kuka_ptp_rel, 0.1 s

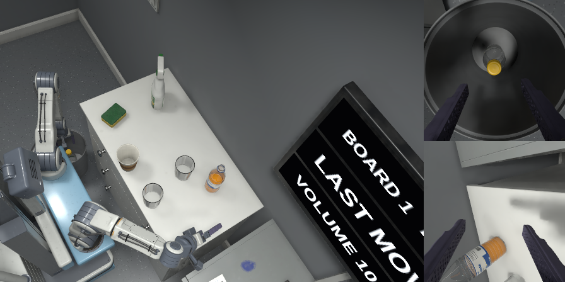R joints 57 5 83 47 70 -143, 660 -464 928, 78 8 -62, -62 24 -74, 80. L joints 62 60 136 0 -16 20, 401 412 312, 0 0 -100, -99 13 0, 73. Torso joints 310. Camera 269 -610 2326, 38 28 -88, 82 -54 18

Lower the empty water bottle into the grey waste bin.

L: PTP_REL {A1 0.02, A2 -2.56, A3 1.04, A4 0.03, A5 1.49, A6 -0.05}
L: GRIP(80.0)
